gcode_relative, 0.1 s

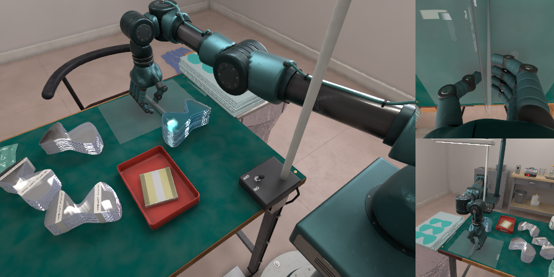R 731 243 17, 0 1 -100, 0 100 1, 13, tips 0 -14 139, 35 18 145, 12 18 145, -12 18 145, -35 17 145. Camera 52 489 559, 57 -40 -72, -58 -82 -1

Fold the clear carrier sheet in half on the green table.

G91 G1 X0.0 Y0.0 Z0.0 A0.0 B0.0 C0.0 S67.5
M100 (thumb) 0.0 -14.1 0.8
M100 (index) 0.0 10.9 0.2
M100 (middle) 0.0 6.0 0.2
M100 (ring) 0.0 10.1 0.2
M100 (little) 0.0 10.2 0.2
